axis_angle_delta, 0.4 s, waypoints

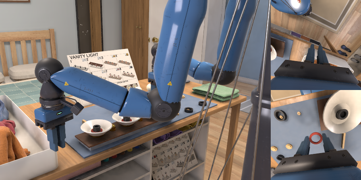R 429 -216 902, 0 -1 -100, 21 98 -1, 44. L 370 420 932, 0 0 -100, 0 100 0, 14. Base. Camera -226 811 1319, 58 -75 -31, -79 -61 0

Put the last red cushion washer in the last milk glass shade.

right position: -0.5 9.1 0.9; rotation: 0.98 0.21 -0.01 0.5; gripper: 3.4
base: 0.0 0.0 0.0
